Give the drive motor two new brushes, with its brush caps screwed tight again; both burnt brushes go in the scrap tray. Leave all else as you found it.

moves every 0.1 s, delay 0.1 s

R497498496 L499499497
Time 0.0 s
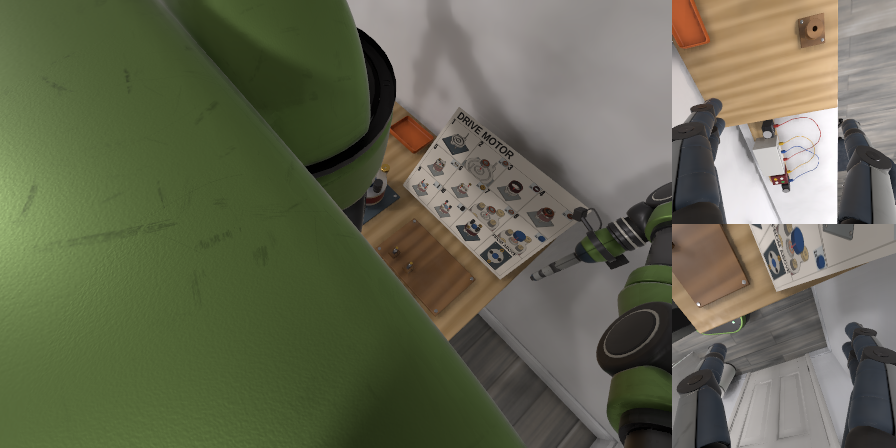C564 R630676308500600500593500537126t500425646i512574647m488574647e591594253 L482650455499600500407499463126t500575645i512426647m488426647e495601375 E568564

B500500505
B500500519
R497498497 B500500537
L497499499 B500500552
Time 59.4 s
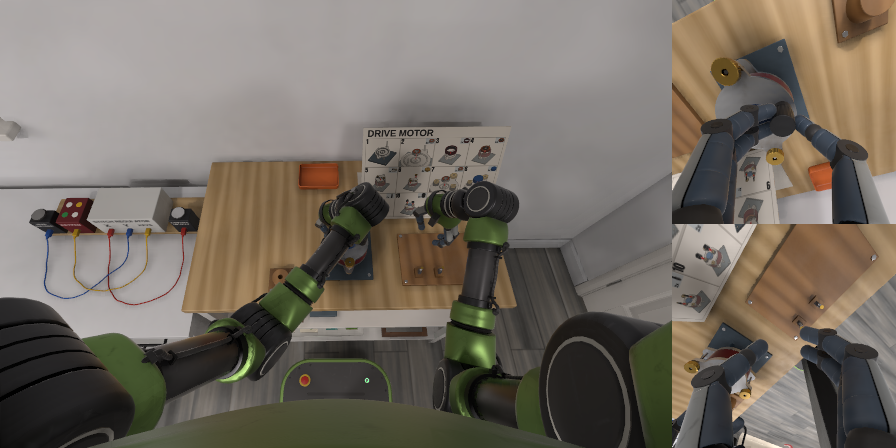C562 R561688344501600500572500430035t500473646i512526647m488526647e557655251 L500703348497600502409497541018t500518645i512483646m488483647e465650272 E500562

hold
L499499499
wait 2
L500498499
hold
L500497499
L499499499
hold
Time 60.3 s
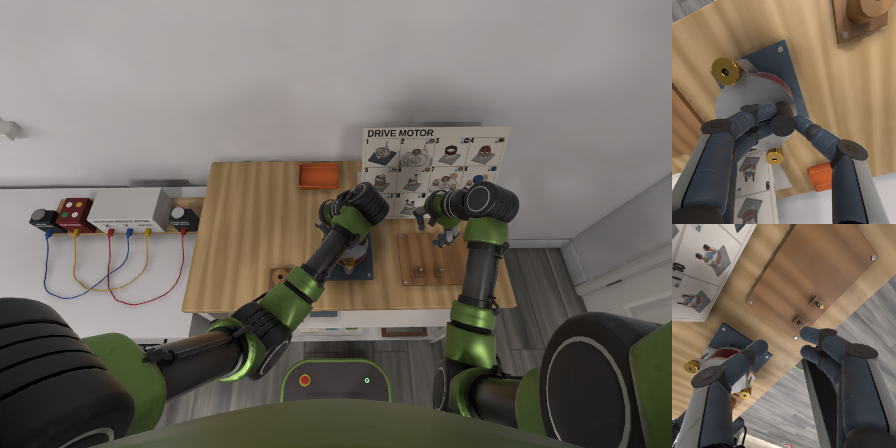C562 R561688344501600500572500430035t500473646i512526647m488526647e557655250 L500703348497600501409497541018t500518645i512483646m488483647e465650272 E500562

hold
hold
hold
hold
L500499499
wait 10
Lt500493498i500505499m500505499
Lt500499500i500501500m500501500
Lt500501500i500499500m500499500
Lt500502500i500498500m500497500
L499500499t500503500i500496500m500496500
Lt500503500i500496500m500496500
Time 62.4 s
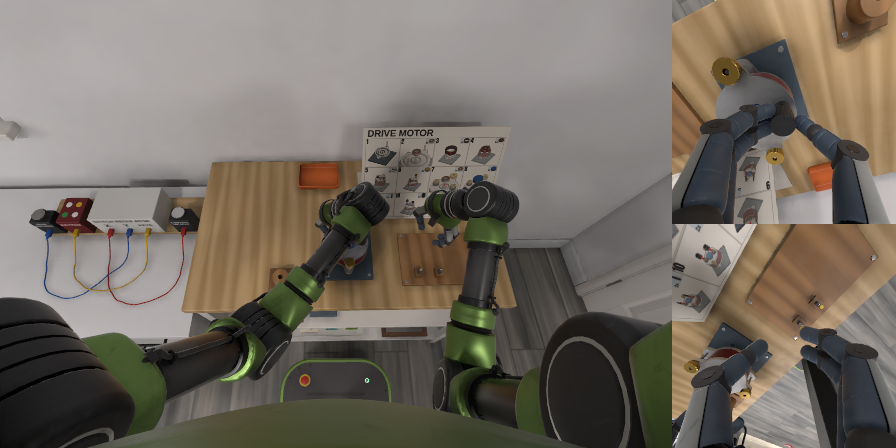C562 R561688344501600500572500430035t500473646i512526647m488526647e557655251 L500703348497600501409497541021t500520646i512482647m488482647e465650272 E500562

hold
hold
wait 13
L499498499
hold
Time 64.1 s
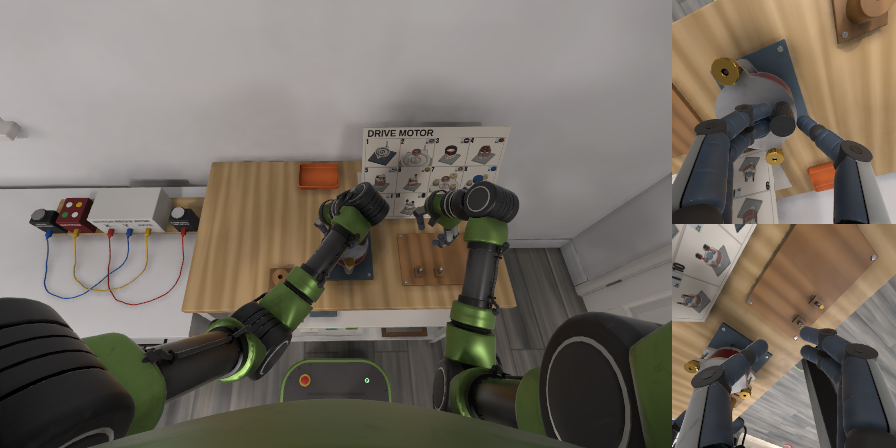C562 R561688344501600500572500430035t500473646i512526647m488526647e557655251 L500703348497600501409497541028t500523646i512478647m488478647e465650272 E500562

hold
hold
L500500499500502500500
L500500499500513500500
L500500498500525500500
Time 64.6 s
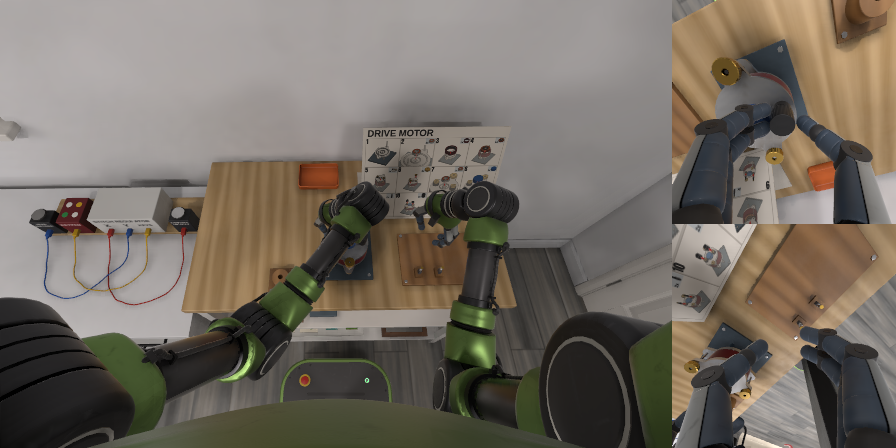C562 R561688344501600500572500430035t500473646i512526647m488526647e557655251 L500702348497600501409497542028t500523646i512478647m488478647e465650272 E500562

L500499498500535500500
L499499498500539500500
L499499499500540500500
L499499499500540500500
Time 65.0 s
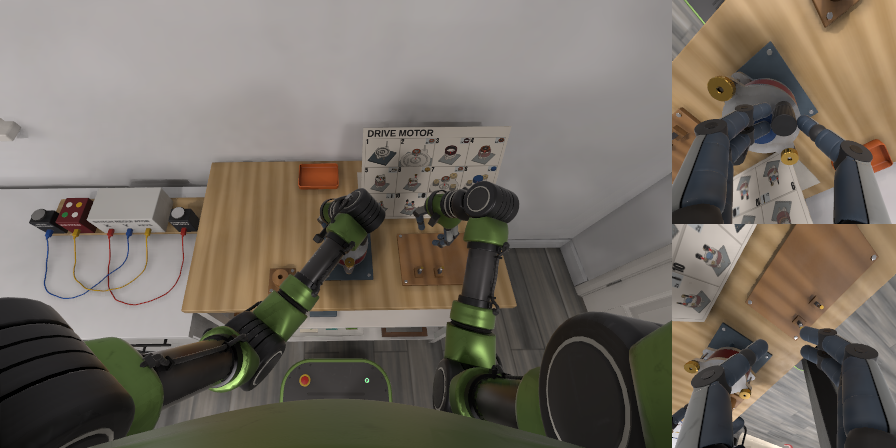C562 R561688344501600500572500430035t500473646i512526647m488526647e557655251 L500703348498600502432497573028t500523646i512478647m488478647e460652266 E500562

L499499499501540500500
L499499499501540499500
L499500499501538499500
L499499499501527499500
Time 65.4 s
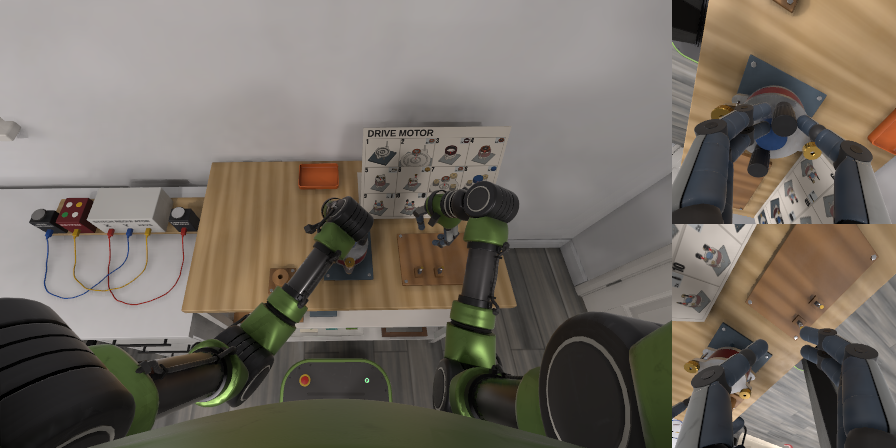C562 R561688344501600500572500430035t500473646i512526647m488526647e557655251 L500702348499600502472497596028t500523646i512478647m488478647e455654260 E500562

L500499499501515500500
hold
hold
hold
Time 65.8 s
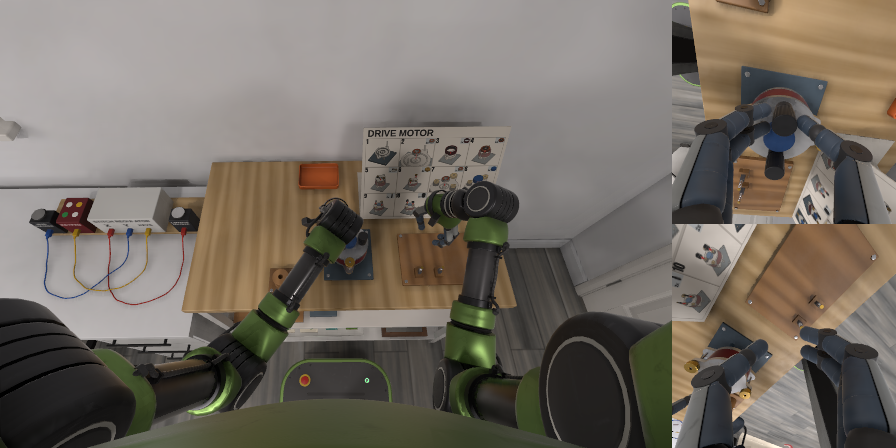C562 R561688344501600500572500430035t500473646i512526647m488526647e557655251 L500702348499600503490497599028t500523646i512478647m488478647e454654259 E500562

L499499499
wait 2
Lt500494500i500505500m500506500
hold
Lt500494500i500505500m500506500
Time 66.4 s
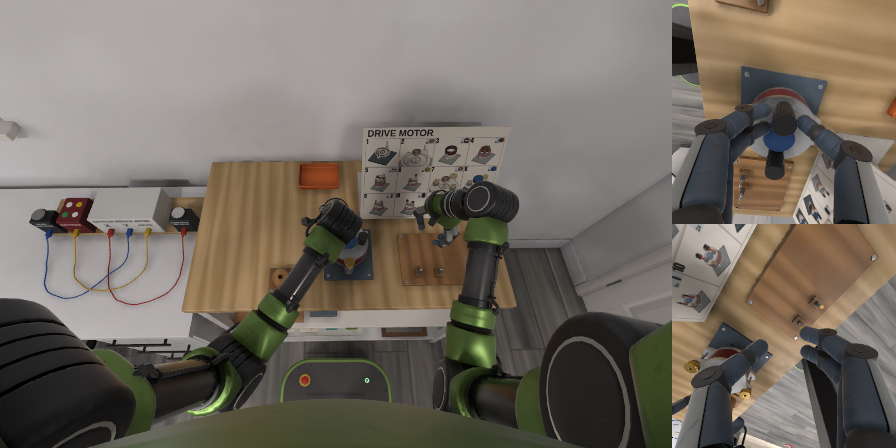C562 R561688344501600500572500430035t500473646i512526647m488526647e557655251 L500702348499600503490497599027t500522646i512479647m488479647e454654259 E500562

Lt500500499i500505500m500506500
Lt500500499i500505500m500501499
Lt500496499i500501500m500503499
Lt500490498i500503499m500505498
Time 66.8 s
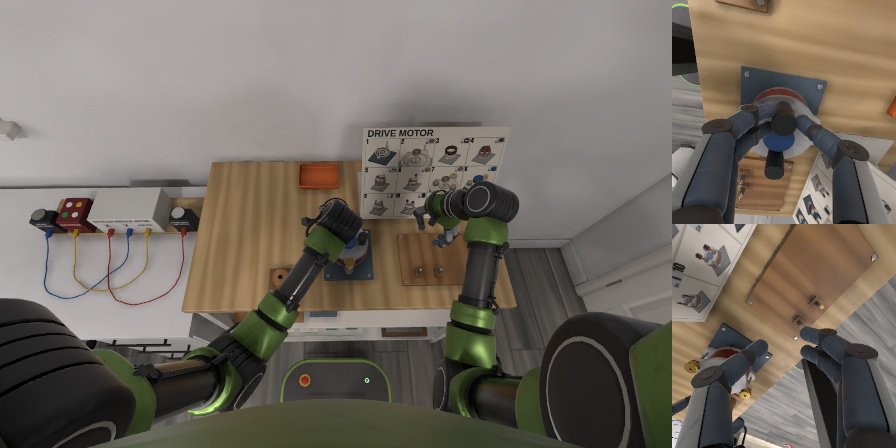C562 R561688344501600500572500430035t500473646i512526647m488526647e557655251 L500702348499600503490497599021t500522646i512484647m488483647e454654258 E500562

Lt500486496i500506497m500508497
Lt500488496
Lt500488495m500508497
Lt500487495
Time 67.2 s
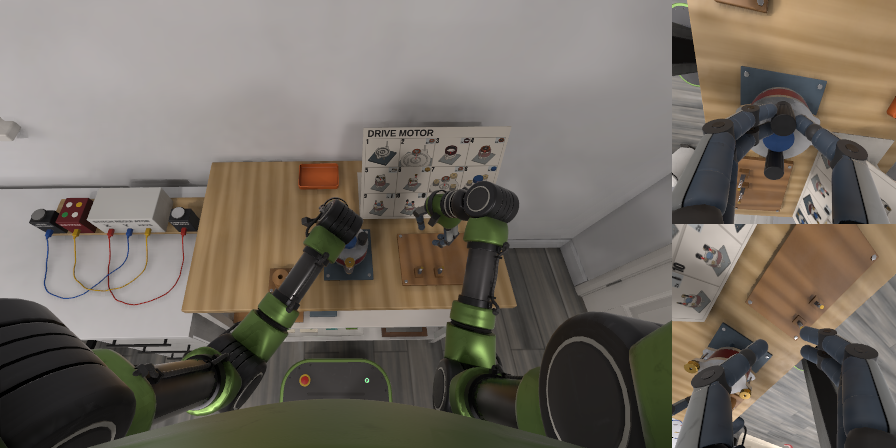C562 R561688344501600500572500430035t500473646i512526647m488526647e557655250 L500702348499600503490497599018t500519646i512484646m488484647e454654258 E500562

Li500507497m500509497
L499499499i500508497
hold
hold
Lt500487495
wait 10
L500499499500493500500
L500499499500481500500
L499499499500469500500
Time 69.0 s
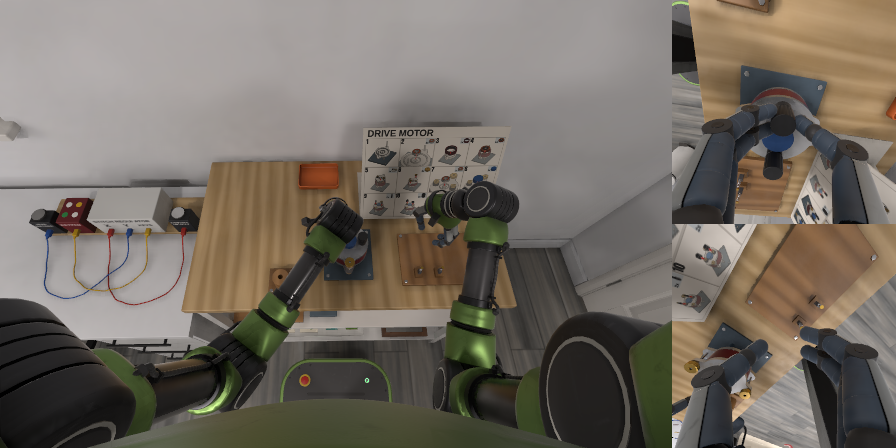C562 R561688344501600500572500430035t500473646i512526647m488526647e557655251 L500702348499600503483497599018t500519646i512484646m488484647e455654259 E500562

L499499498500463500500
L500499499500460500500
L500499499501460500500t500489496i500506498m500508497
L500499499501459500500t500490497m500507498
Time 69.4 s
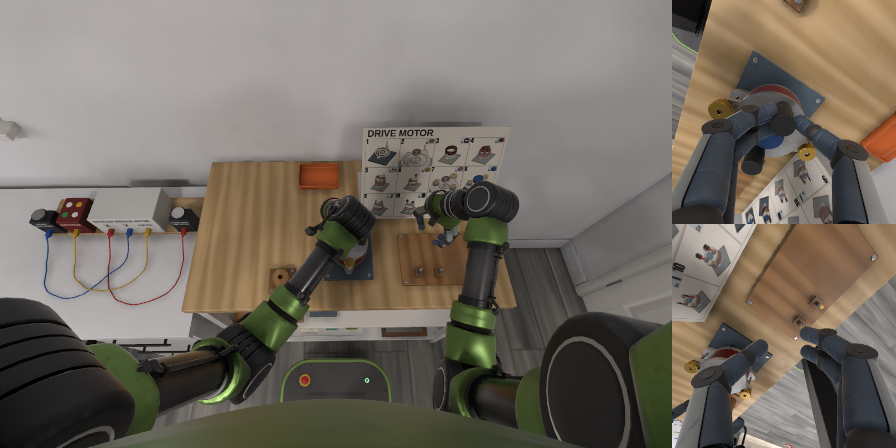C562 R561688344501600500572500430035t500473646i512526647m488526647e557655250 L500702348498600502443497582018t500519646i512484646m488484647e459653264 E500562

L499499498500460500500t500489496m500508497
L500499499500460500500t500488496i500508498m500509497
L500499499500467500500t500487496
L500499499500479501500t500488496i500507498
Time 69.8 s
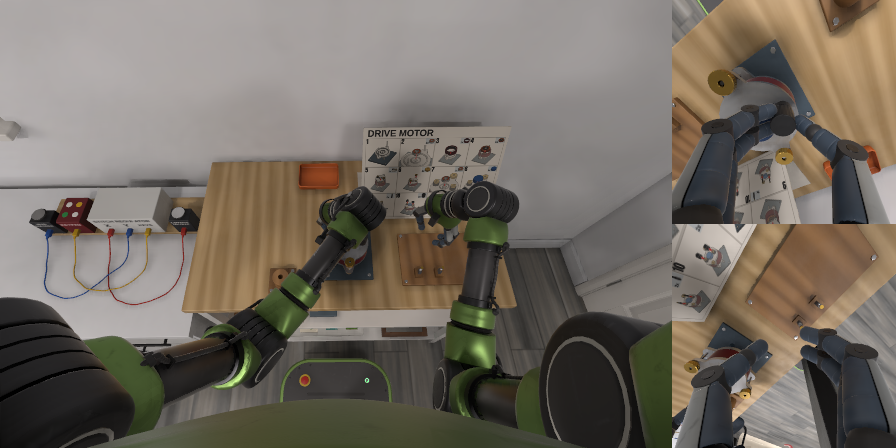C562 R561688344501600500572500430035t500473646i512526647m488526647e557655250 L500702348498600502413497549018t500519646i512484647m488484647e464650270 E500562

Lt500487495i500508497
hold
Lt500490497i500506498m500507498
hold
hold
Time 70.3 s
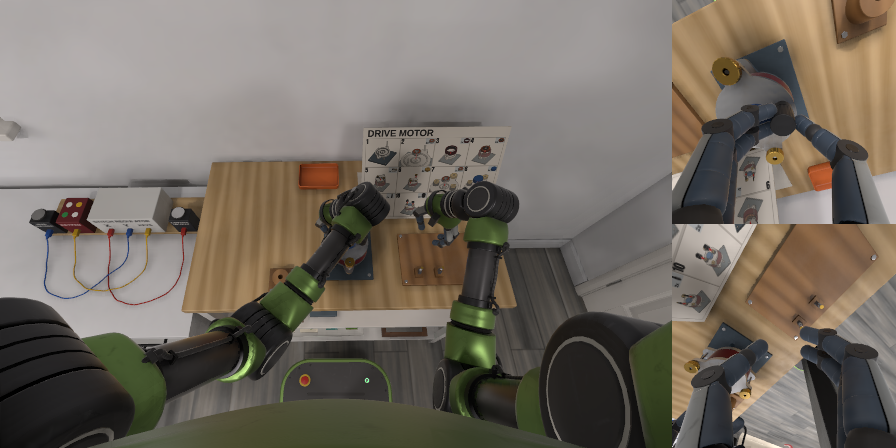C562 R561688344501600500572500430035t500473646i512526647m488526647e557655251 L500702348497600501409496542018t500519646i512484646m488484647e465650272 E500562

hold
L499499499
L499498499
hold
L500498499
hold
L500497499t500489496i500507497m500509497
Lt500487495i500508497
L499499499m500510497
hold
hold
Li500509497
hold
L500499499
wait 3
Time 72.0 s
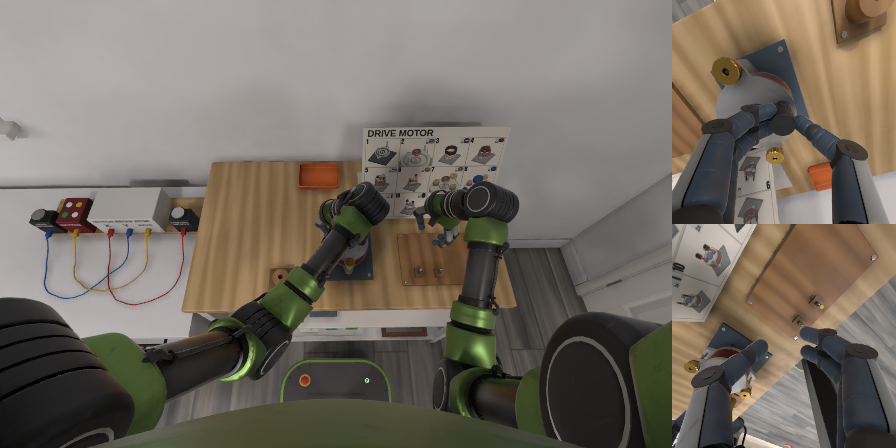C562 R561688344501600500572500430035t500473646i512526647m488526647e557655251 L500702348497600501409497542019t500519646i512483647m488483647e465650272 E500562

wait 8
Lt500492497i500505498m500506498
Lt500498500i500501500m500502500
Lt500501500i500499500m500499500
Lt500502500i500498500m500497500
L499500499t500503500i500496500m500496500
L499500499t500504500i500495500m500494500
hold
Lt500501499m500498499
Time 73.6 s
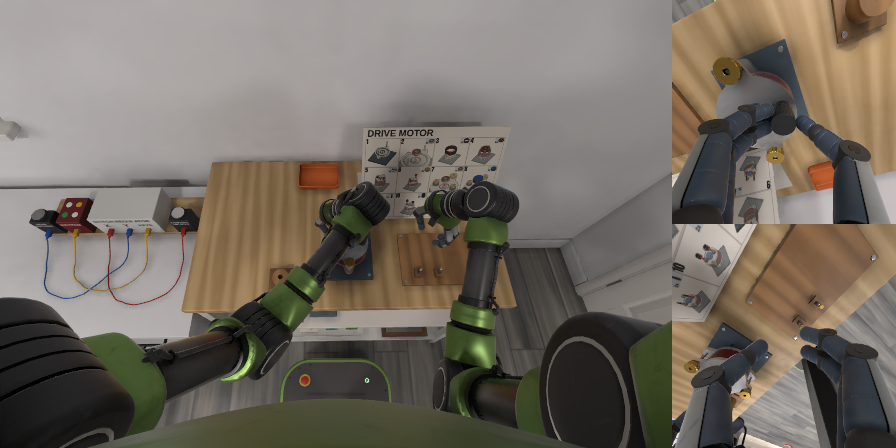C562 R561688344501600500572500430035t500473646i512526647m488526647e557655251 L500702348497600502409496542027t500523646i512479647m488479647e465650272 E500562

hold
hold
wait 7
L499499499500504500500
L499499499500515500500
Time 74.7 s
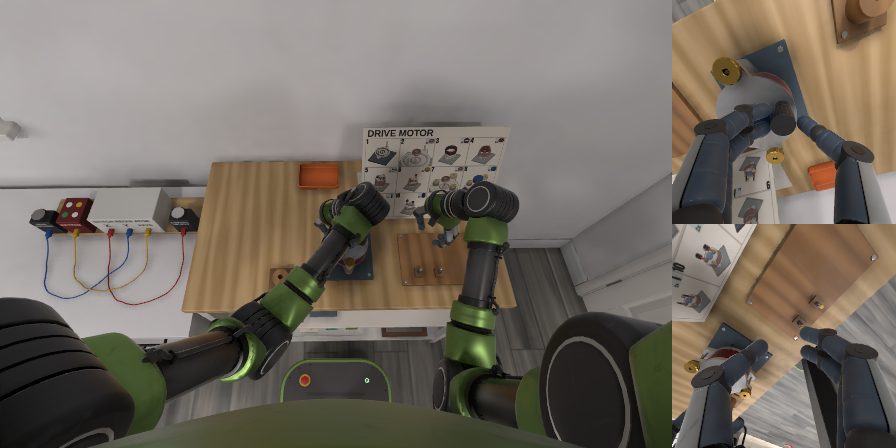C562 R561688344501600500572500430035t500473646i512526647m488526647e557655251 L500702348497600501409496542029t500523645i512477647m488478646e465650272 E500562

L500499499500528500500
L500499498500536500500
L499500498500539500500
L499499498500540500500
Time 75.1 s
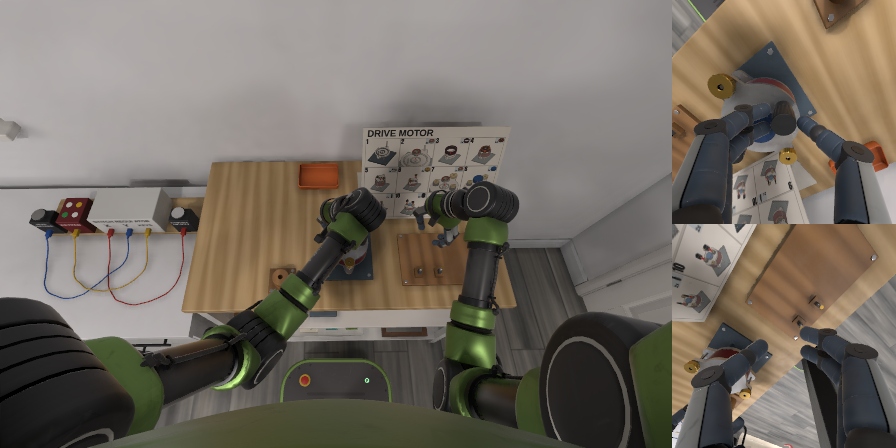C562 R561688344501600500572500430035t500473646i512526647m488526647e557655251 L500702348497600502426497567029t500523645i512477647m488478646e462651268 E500562

L498500499500540500500
L499499499501540500500
L499499499501540499500
L499499499501536499500
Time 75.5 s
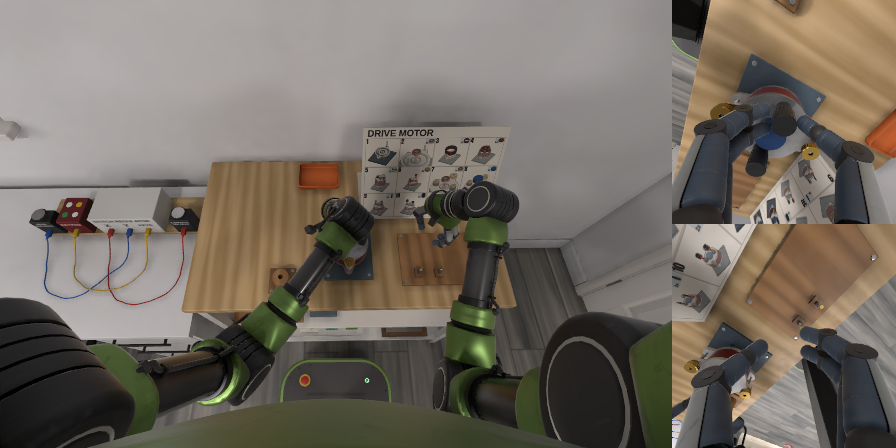C562 R561688344501600500572500430035t500473646i512526647m488526647e557655251 L500702348498600502464497593029t500523645i512477647m488478646e457653262 E500562

L499499499501525499500
hold
hold
L499500499500501500500
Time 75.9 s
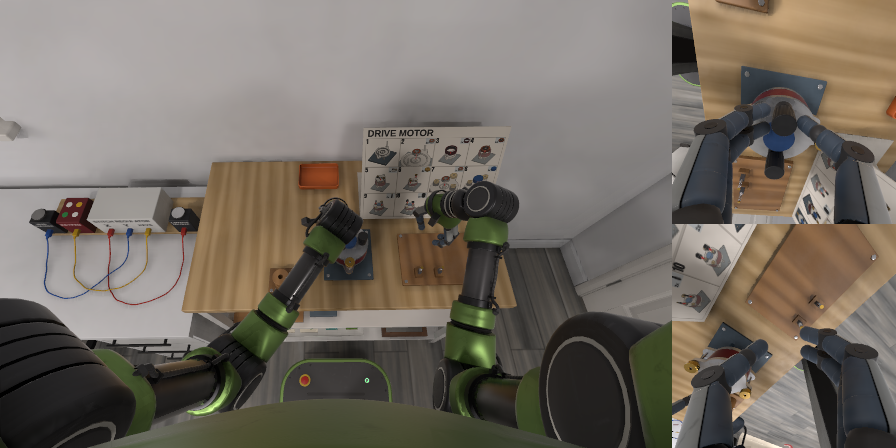C562 R561688344501600500572500430035t500473646i512526647m488526647e557655251 L500702348499600504490496599029t500523645i512477647m488478646e454654259 E500562

L499500499
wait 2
Lt500496500i500505500m500505500
hold
Lt500496500i500505500
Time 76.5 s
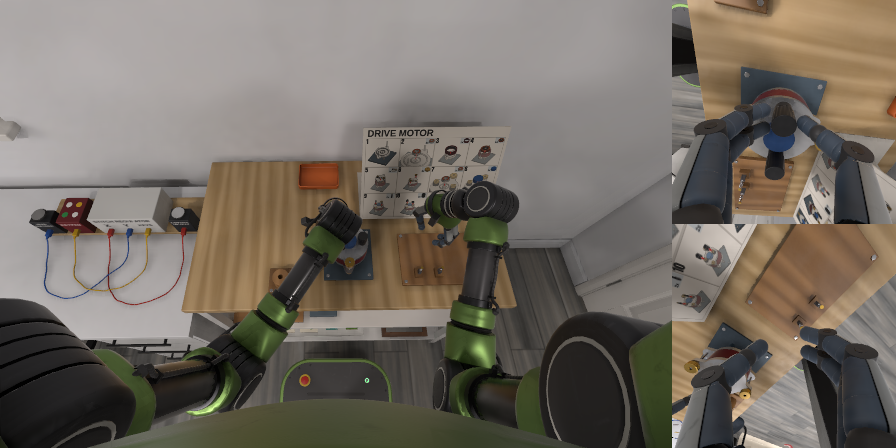C562 R561688344501600500572500430035t500473646i512526647m488526647e557655251 L500702348499600503491497600026t500522645i512479647m488479646e454654258 E500562

Lt500501500i500506500m500505500
Li500506500m500505500
Li500506500m500499500
Lt500496499i500502499m500502499
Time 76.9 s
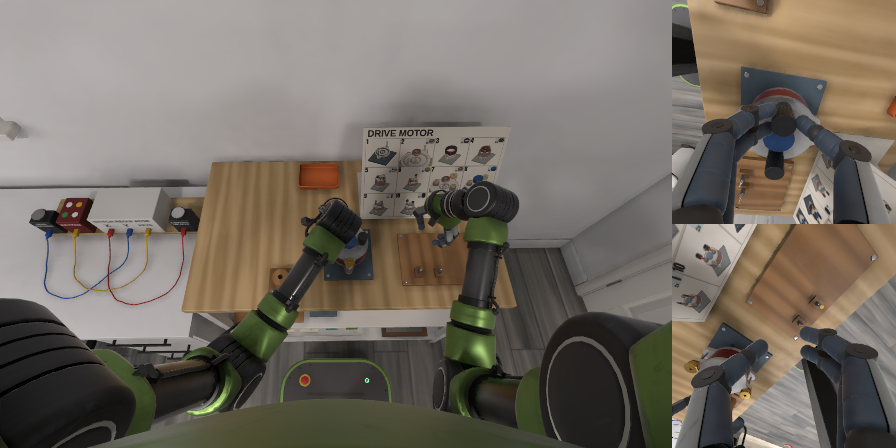C562 R561688344501600500572500430035t500473646i512526647m488526647e557655251 L500702348499600503491497600021t500522645i512484647m488483647e454654258 E500562

Lt500492498i500504498m500505498
Lt500490497i500506497m500507498
Li500505497m500505498
Li500506498m500506498
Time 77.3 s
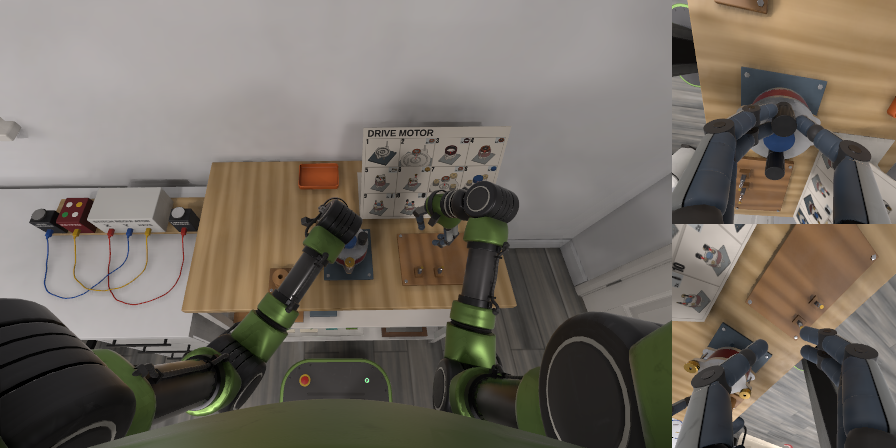C562 R561688344501600500572500430035t500473646i512526647m488526647e557655251 L500702348499600503491497600019t500520645i512485647m488483646e454654258 E500562

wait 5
Lt500492498m500507498
Li500507498
Lt500491497
Li500507497
hold
hold
Lm500508498
Lt500490497
Li500508497
Lm500508497
hold
hold
L500499499500495500500
L500499499500489500500
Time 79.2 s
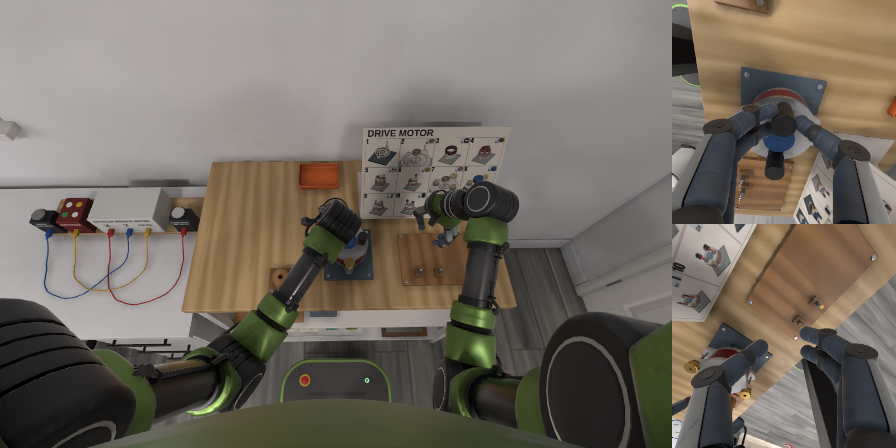C562 R561688344501600500572500430035t500473646i512526647m488526647e557655251 L500702348499600503491497600018t500520645i512485646m488484646e454654258 E500562

L500499499500484500500
L500499499500485500500
hold
hold
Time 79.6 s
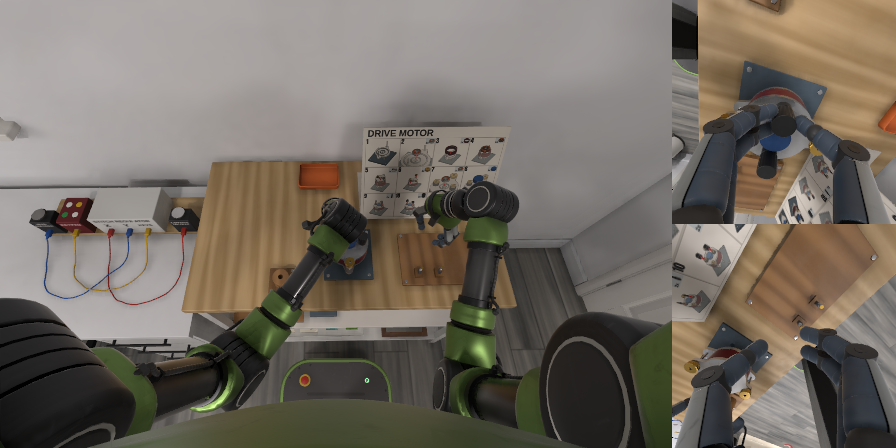C562 R561688344501600500572500430035t500473646i512526647m488526647e557655251 L500702348499600503475497597018t500519645i512485646m488484646e455654260 E500562

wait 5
L500498499
hold
hold
L499497498
hold
L500499499
hold
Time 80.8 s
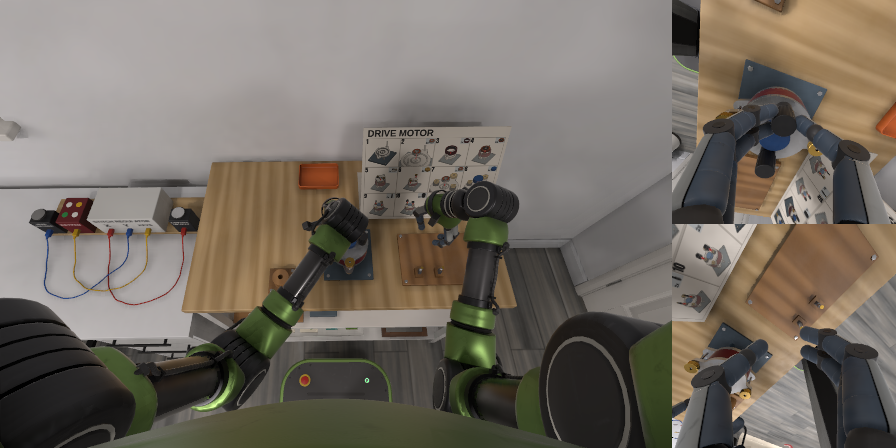C562 R561688344501600500572500430035t500473646i512526647m488526647e557655250 L500702348499600503474497596018t500520645i512485646m488484646e455654260 E500562

hold
hold
hold
hold
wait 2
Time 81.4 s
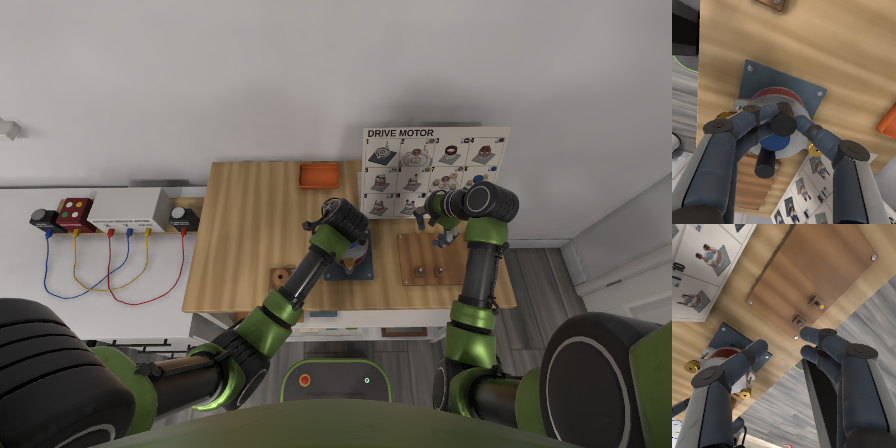C562 R561688344501600500572500430035t500473646i512526647m488526647e557655251 L500702348499600503474497596018t500519645i512485646m488484646e456654260 E500562

hold
hold
hold
L499499499
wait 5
Lt500494498i500504499m500504499
Lt500499500i500501500m500501500
Lt500501500i500499500m500499500
L500500498t500503500i500497500m500497500
Lt500504500i500496500m500496500
hold
Li500497500m500497500
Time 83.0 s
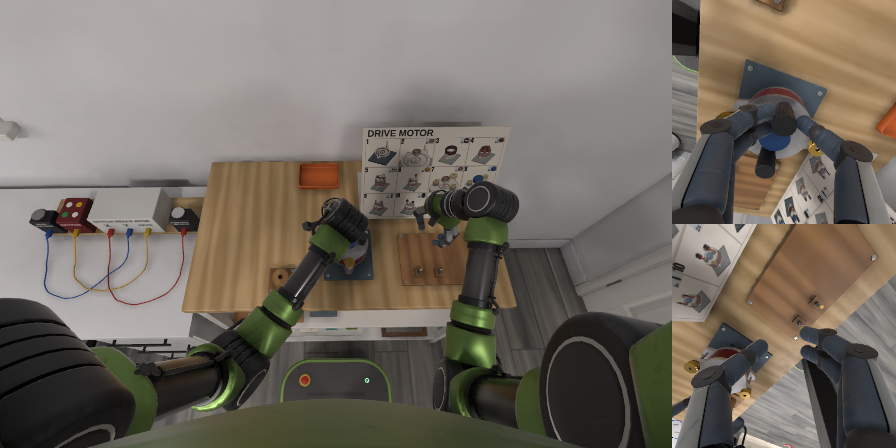C562 R561688344501600500572500430035t500473646i512526647m488526647e557655251 L500702348499600503473497596025t500523645i512482647m488480647e455654260 E500562

L499499499t500499500i500497500
Lt500499500
hold
Li500499500
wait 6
Lt500495500i500506500m500505500
hold
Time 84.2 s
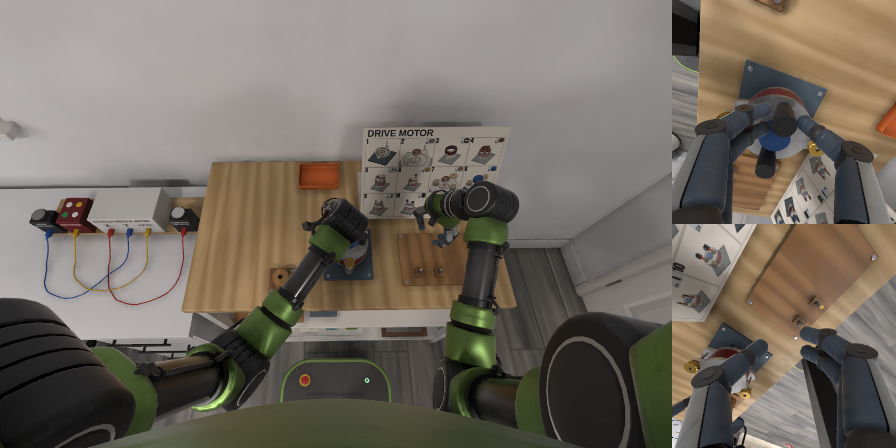C562 R561688344501600500572500430035t500473646i512526647m488526647e557655251 L500702348499600503473497596027t500523645i512479647m488478647e455654260 E500562

Lt500495500m500505500
Lt500501500i500506500m500506500
Li500506500m500503500
Lt500498499i500501499m500501499
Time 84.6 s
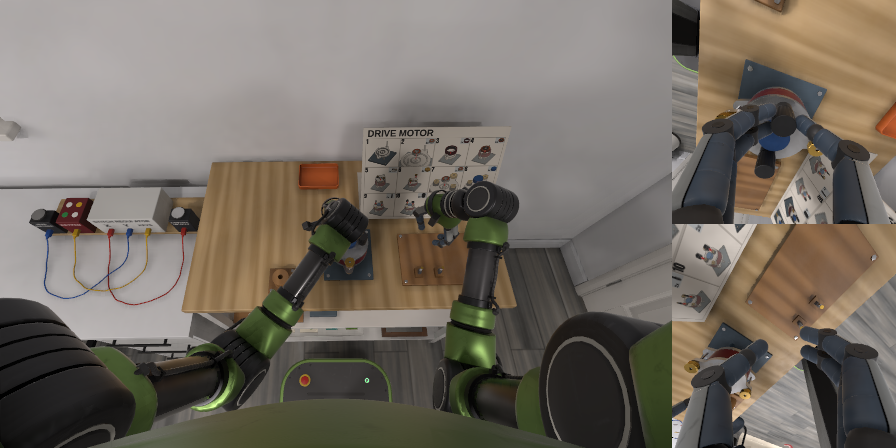C562 R561688344501600500572500430035t500473646i512526647m488526647e557655251 L500702348499600503473497596021t500521646i512484647m488483647e455654260 E500562

Lt500493498i500503498m500503498
Lt500490497i500505497m500505497
Lt500489497i500506498m500507498
Li500506498
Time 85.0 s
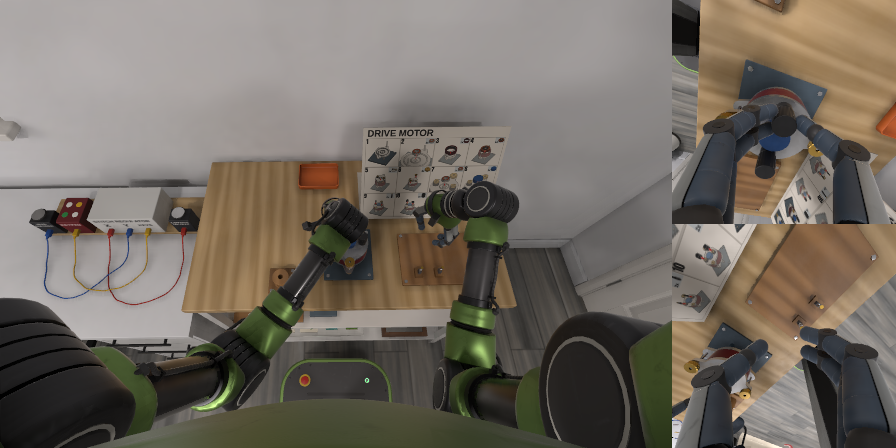C562 R561688344501600500572500430035t500473646i512526647m488526647e557655251 L500702348499600503473497596019t500520645i512485646m488483646e455654260 E500562

hold
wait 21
L499499499500497500500
L499499499500491500500
L500499499500485500500
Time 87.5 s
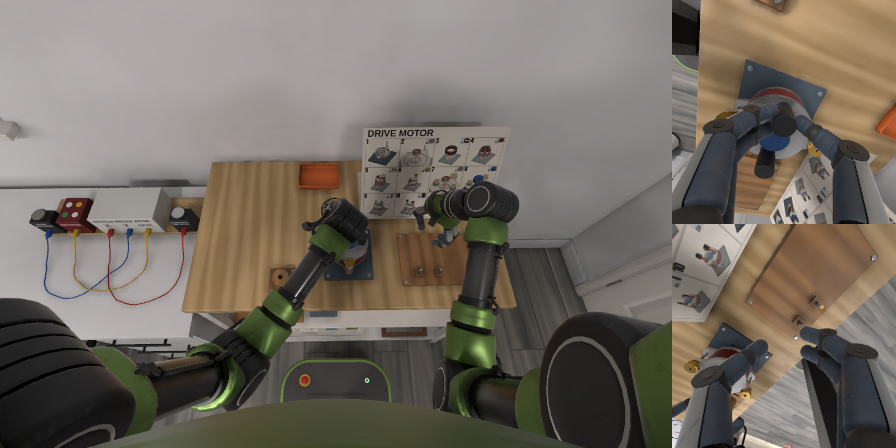C562 R561688344501600500572500430035t500473646i512526647m488526647e557655251 L500702348499600503470497595018t500520645i512485646m488483647e456654260 E500562

L500499499501482500500
L500499499501480500500
L499499499501480500500
L499499499500480499500
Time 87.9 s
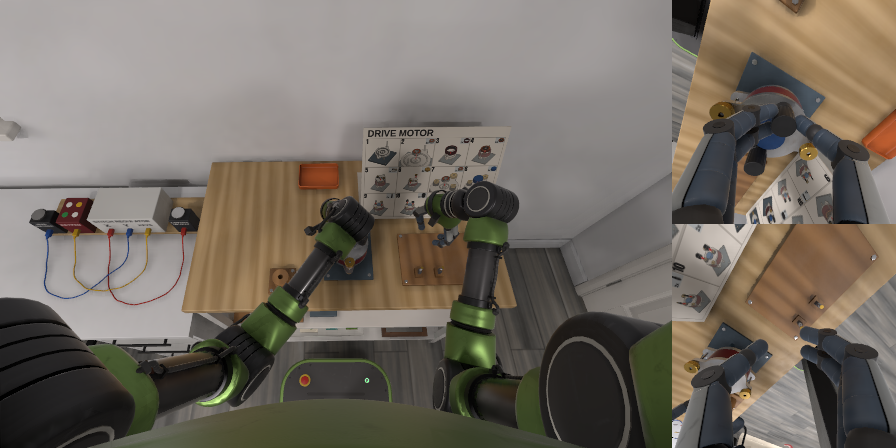C562 R561688344501600500572500430035t500473646i512526647m488526647e557655251 L500702348498600503453497588018t500519645i512485646m488483647e457653262 E500562

L500499499500480499500
L500499499500480500500
L500499499500480500500
L500499500500480500500
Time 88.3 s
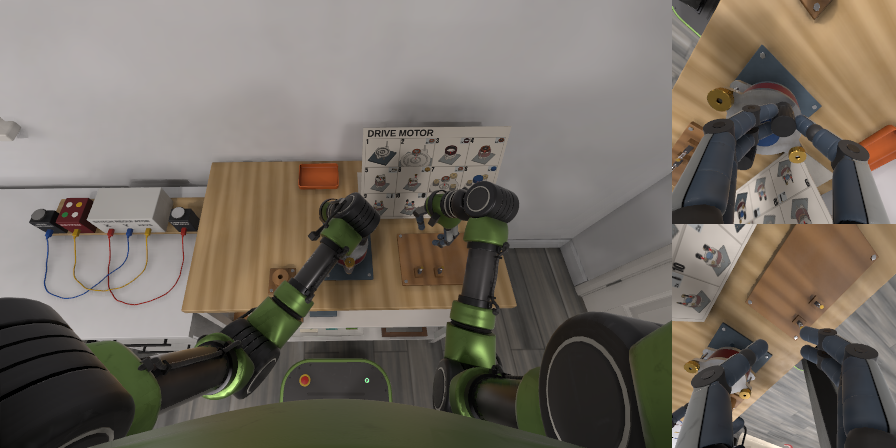C562 R561688344501600500572500430035t500473646i512526647m488526647e557655251 L500702348498600503432497573018t500519645i512485646m488483647e460652266 E500562

L499499500500480500500
L499499500500480500500
L499499499500480500500
L499499499501480500500
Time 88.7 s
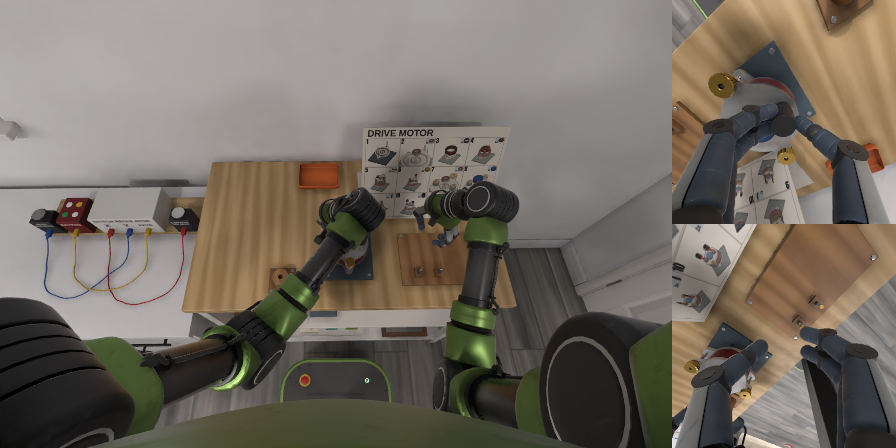C562 R561688344501600500572500430035t500473646i512526647m488526647e557655251 L500702348498600502418497558018t500519645i512485646m488483647e462651268 E500562

L499499500500483500500
L500499500500489500500
hold
hold
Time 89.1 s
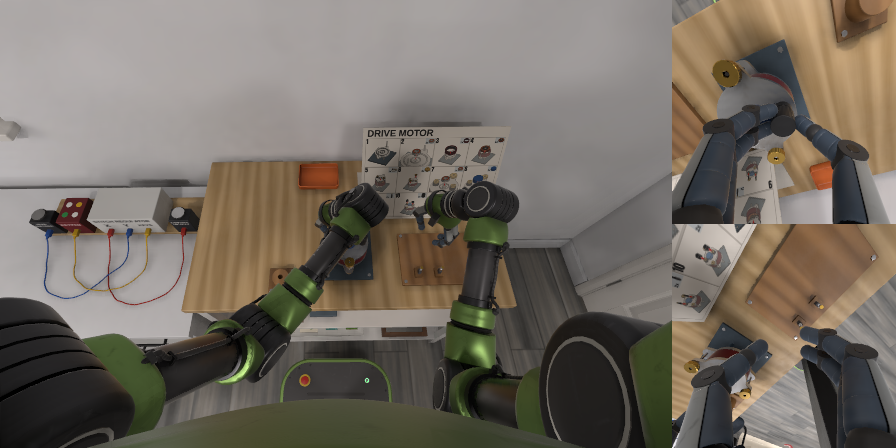C562 R561688344501600500572500430035t500473646i512526647m488526647e557655251 L500702348498600502409497542018t500519645i512485646m488483647e464650271 E500562

hold
L499499499t500493498i500505498m500506498
Lt500497499i500502499m500502499
Lt500501500i500499500m500499500
Lt500502500i500498500m500498500
Lt500503500i500497500m500497500
Lt500503500i500497500m500497500
hold
Lt500501500i500497500m500498500
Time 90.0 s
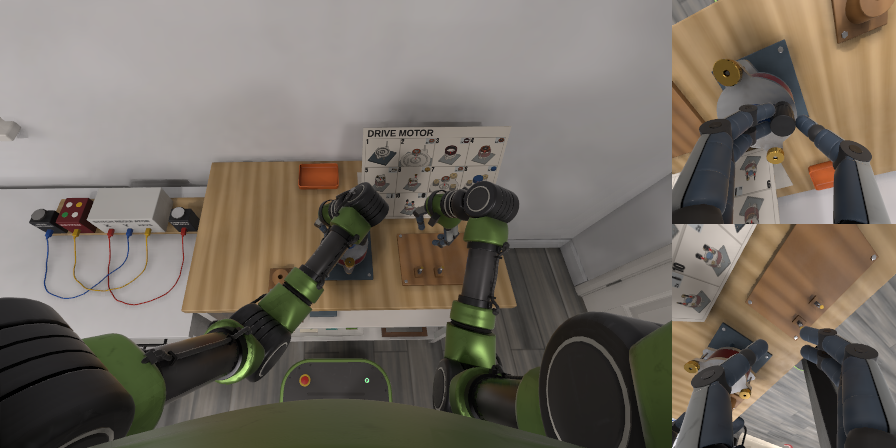C562 R561688344501600500572500430035t500473646i512526647m488526647e557655251 L500702348498600502409497542027t500523646i512480647m488479647e464650271 E500562

hold
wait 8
L500500499500506500500
L500500499500518500500
L500500499500529500500
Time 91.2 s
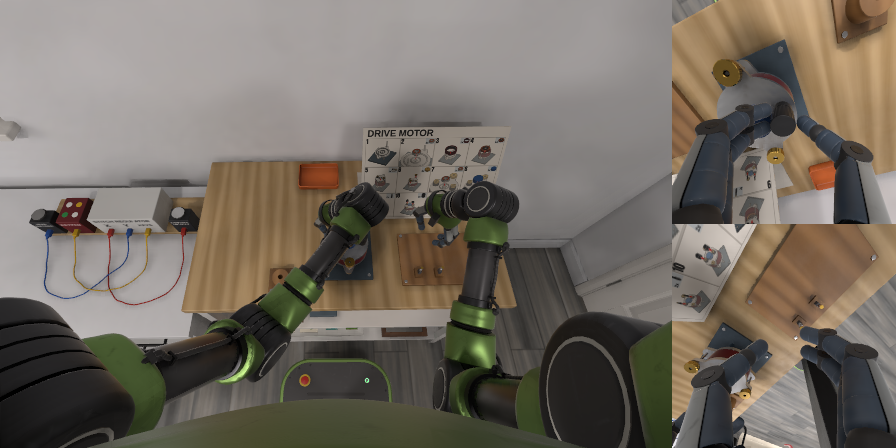C562 R561688344501600500572500430035t500473646i512526647m488526647e557655251 L500702348498600502411497545028t500523646i512479647m488478647e464650270 E500562

L499500499500537501500
L499499499500539501500
L498499498500540501500
L499499499500540500500
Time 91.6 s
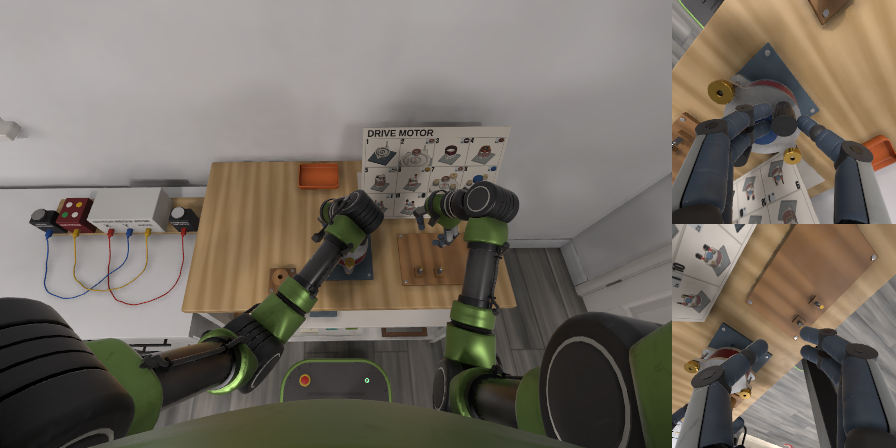C562 R561688344501600500572500430035t500473646i512526647m488526647e557655251 L500702348498600502436497577028t500523646i512479647m488478647e459653265 E500562

L499500499500540500500
L499499499500540500500
L499499500501534500500
L499499499501522500500
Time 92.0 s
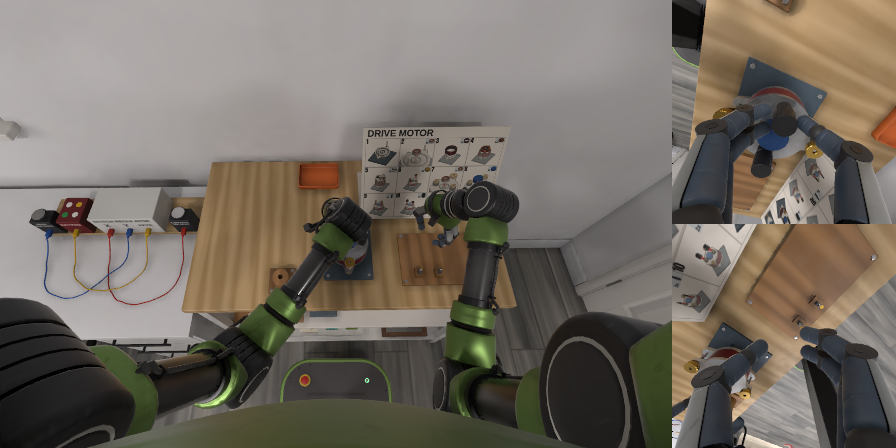C562 R561688344501600500572500430035t500473646i512526647m488526647e557655251 L500702348498600502477498597028t500523646i512479647m488478647e455654260 E500562

hold
hold
hold
hold
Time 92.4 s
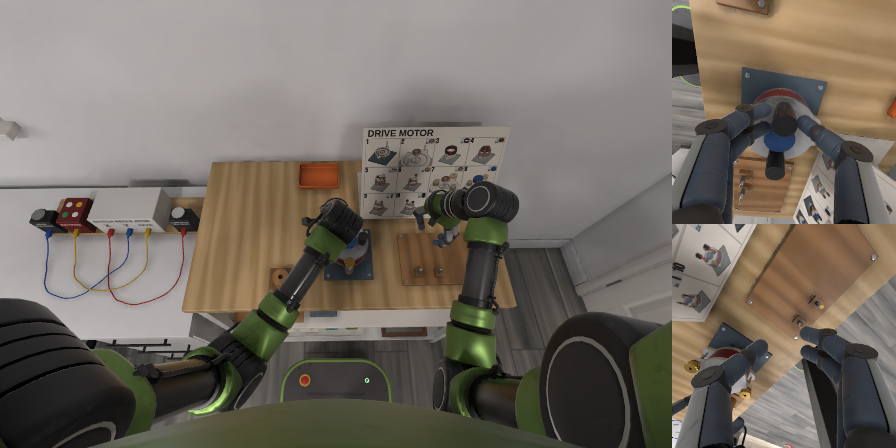C562 R561688344501600500572500430035t500473646i512526647m488526647e557655251 L500702348498600503491497600028t500523646i512479647m488478647e454654259 E500562

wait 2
Lt500495500i500505500m500506500
hold
Lt500495500i500505500m500506500
Lt500500499i500505500m500506500
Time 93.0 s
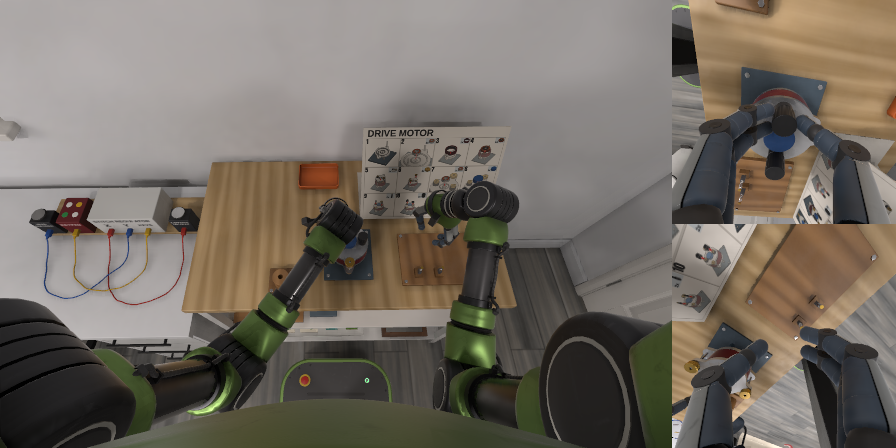C562 R561688344501600500572500430035t500473646i512526647m488526647e557655251 L500702348499600503491497600021t500521646i512483647m488482647e454654259 E500562

Li500505500m500502499
Li500506500m500501499
Lt500495499i500502499m500504498
Lt500491498i500503498m500506498
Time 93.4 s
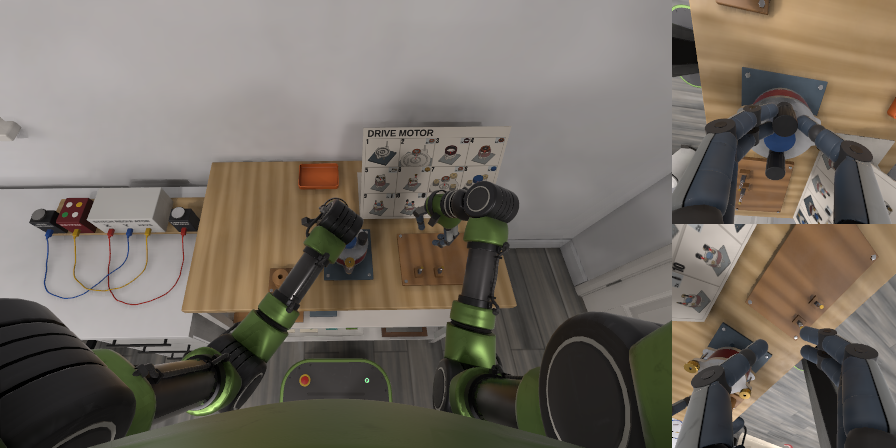C562 R561688344501600500572500430035t500473646i512526647m488526647e557655251 L500702348499600503491497600020t500522645i512486647m488484647e454654259 E500562

Li500503498
hold
hold
Lm500506498
Lt500492498
hold
Li500504498
Lm500507498
Li500505498
hold
Lt500491497
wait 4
L500499499500495500500i500506498m500508498
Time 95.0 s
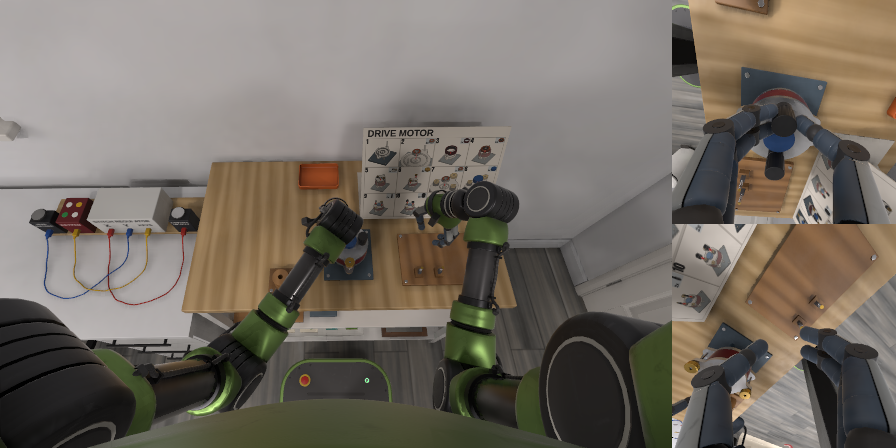C562 R561688344501600500572500430035t500473646i512526647m488526647e557655251 L500702348499600503491497600018t500520645i512485646m488484647e454654258 E500562

L500499499500482500500t500490497
L500499499500471499500
L500499499500463499500
L500499499501461499500
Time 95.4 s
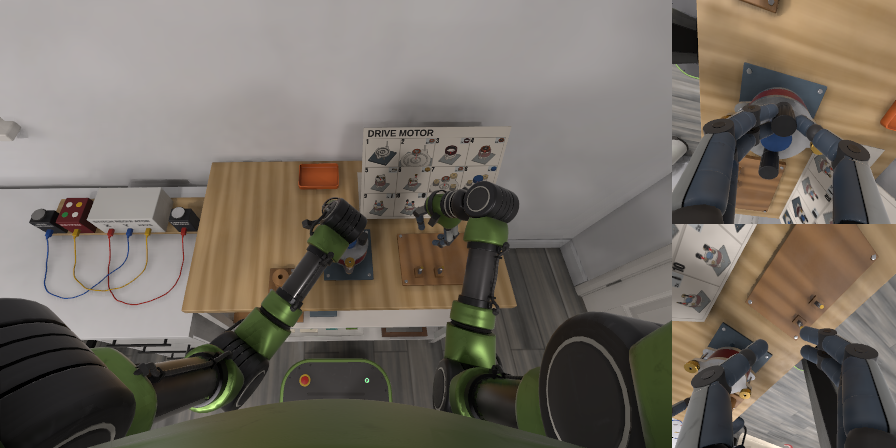C562 R561688344501600500572500430035t500473646i512526647m488526647e557655251 L500702348499600503475497597018t500520645i512485646m488484647e455654260 E500562

L500499499501460500500
L500499499501459500500
L500499499500459500500
L500499499500459500500
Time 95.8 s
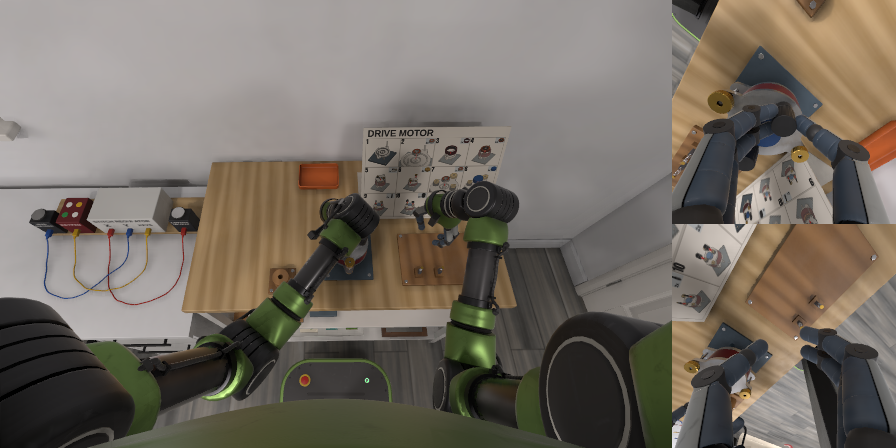C562 R561688344501600500572500430035t500473646i512526647m488526647e557655251 L500702348498600503431497572018t500520645i512485646m488484647e461652267 E500562

L499499499500466500500
L499499499500478500500
hold
hold
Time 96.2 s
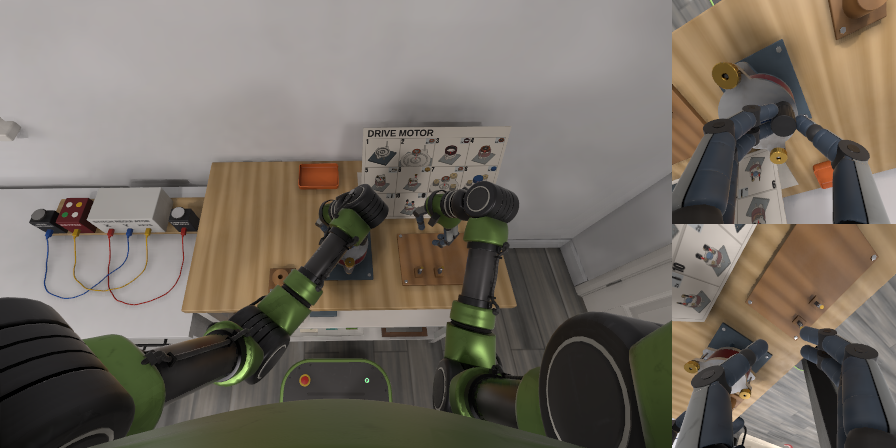C562 R561688344501600500572500430035t500473646i512526647m488526647e557655251 L500702348498600502410497543018t500519645i512485646m488484647e464650271 E500562

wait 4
L499498499
Lt500491497m500509496
hold
L499497499
L499499499
hold
